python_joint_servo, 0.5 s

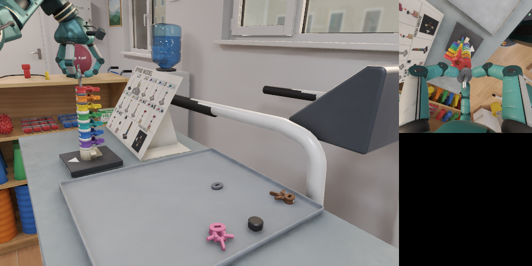R joints -53 41 83 -31 -95 -139, 442 392 1124, 0 0 -100, -100 -3 0, 28, tips 0 -23 136, 19 11 136, -19 11 136. Torso joints 840. Base. Camera 272 -439 1231, 55 77 -31, 82 -57 4
arm.servo_j([-0.930, 0.712, 1.448, -0.533, -1.663, -2.430])
arm.gripper.move(0.028)
arm.move_thumb(0.000, -0.023, 0.136)
arm.move_index(0.019, 0.011, 0.136)
arm.move_middle(-0.019, 0.011, 0.136)
torso.move(0.840)
base.move(0.000, 0.000, 0.000)

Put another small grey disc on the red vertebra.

arm.servo_j([-0.930, 0.687, 1.417, -0.532, -1.614, -2.401])
arm.gripper.move(0.024)
arm.move_thumb(0.000, -0.021, 0.135)
arm.move_index(0.018, 0.009, 0.135)
arm.move_middle(-0.018, 0.009, 0.135)
